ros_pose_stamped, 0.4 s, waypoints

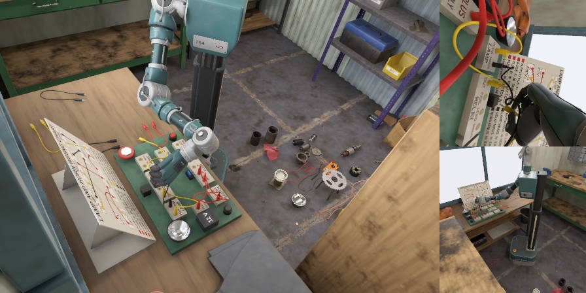R 589 -49 887, -7 -80 -59, 100 -5 -6, 0, tips 18 35 107, 18 57 108, 7 44 65, -10 43 58, -21 41 53. Base. Camera 1211 182 1791, -67 -3 -74, -19 97 14
pose: {position: {x: 0.5887, y: -0.0489, z: 0.8870}, orientation: {x: 0.637, y: 0.625, z: -0.344, w: 0.292}}
gripper: {position: 0.0001}
thumb: {thumb_x: 0.0179, thumb_y: 0.0352, thumb_z: 0.1066}
index: {index_x: 0.0185, index_y: 0.0566, index_z: 0.1079}
middle: {middle_x: 0.0066, middle_y: 0.0440, middle_z: 0.0648}
ring: {ring_x: -0.0099, ring_y: 0.0427, ring_z: 0.0576}
little: {little_x: -0.0213, little_y: 0.0407, little_z: 0.0527}
base: {forward: 0.0000, left: 0.0000, turn_left: 0.000}

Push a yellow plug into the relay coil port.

pose: {position: {x: 0.5887, y: -0.0489, z: 0.8810}, orientation: {x: 0.638, y: 0.619, z: -0.351, w: 0.293}}
gripper: {position: 0.0000}
thumb: {thumb_x: 0.0177, thumb_y: 0.0391, thumb_z: 0.1047}
index: {index_x: 0.0195, index_y: 0.0519, index_z: 0.1051}
middle: {middle_x: 0.0066, middle_y: 0.0450, middle_z: 0.0640}
ring: {ring_x: -0.0099, ring_y: 0.0428, ring_z: 0.0572}
little: {little_x: -0.0211, little_y: 0.0404, little_z: 0.0522}
base: {forward: -0.0001, left: 0.0000, turn_left: 0.000}
